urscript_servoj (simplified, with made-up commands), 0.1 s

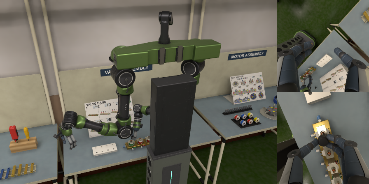R joints -40 3 81 39 -99 48, 322 101 919, 5 23 -97, 98 -20 0, 17, tips 0 -19 144, 12 18 147, -12 14 146. L joints 93 -4 127 33 -97 134, 123 582 1137, 0 0 -100, 82 57 0, 60, tips 0 39 145, 12 -38 146, -12 -38 147. Torso joints 843. Base. Camera -1059 483 2111, 84 -26 -48, -30 -95 0
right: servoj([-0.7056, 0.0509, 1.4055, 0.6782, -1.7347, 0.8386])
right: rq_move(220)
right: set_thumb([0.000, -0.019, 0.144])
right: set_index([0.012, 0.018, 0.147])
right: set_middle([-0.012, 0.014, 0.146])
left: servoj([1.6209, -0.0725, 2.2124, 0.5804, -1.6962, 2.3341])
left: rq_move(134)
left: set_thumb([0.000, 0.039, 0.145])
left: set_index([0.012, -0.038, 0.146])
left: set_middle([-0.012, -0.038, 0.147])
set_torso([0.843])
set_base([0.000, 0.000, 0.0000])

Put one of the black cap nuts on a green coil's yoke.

right: servoj([-0.7072, 0.0525, 1.3975, 0.6805, -1.7246, 0.8336])
right: rq_move(249)
right: set_thumb([0.000, 0.000, 0.136])
right: set_index([0.012, -0.002, 0.139])
right: set_middle([-0.012, 0.000, 0.140])
left: rq_move(133)
left: set_index([0.012, -0.037, 0.146])
set_base([0.000, 0.000, -0.0004])
